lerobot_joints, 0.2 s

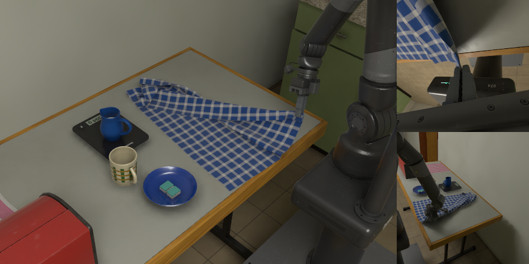R joints 17 10 -4 146 22 46 -37, 294 -29 96, -21 36 -91, -7 -93 -35, 2. Camera -289 1134 1077, 50 -57 -66, -72 -69 5
{"j1.pos": 16.5, "j2.pos": 9.8, "j3.pos": -4.1, "j4.pos": 145.9, "j5.pos": 22.0, "j6.pos": 46.3, "j7.pos": -37.2, "grip.pos": 2}

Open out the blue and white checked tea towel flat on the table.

{"j1.pos": 22.7, "j2.pos": 17.3, "j3.pos": -5.5, "j4.pos": 145.8, "j5.pos": 25.6, "j6.pos": 42.0, "j7.pos": -49.8, "grip.pos": 0}
